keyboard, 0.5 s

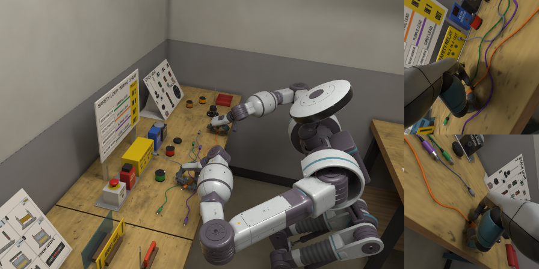R 185 1032 1694, 9 90 43, -96 -3 27, 14, tips 24 34 133, 26 83 135, 8 54 93. L -2 1034 1159, -29 90 -33, 80 4 -59, 11, tips 24 -36 133, 26 -80 135, 8 -55 93. Base. Camera 1838, 4 53 85, 100 -8 0

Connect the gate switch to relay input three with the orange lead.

R> f3 x8 thumb 1 6 -2 index 1 -7 -2 middle 0 -1 -4 L> f2 x6 thumb 0 -4 0 index 0 4 0
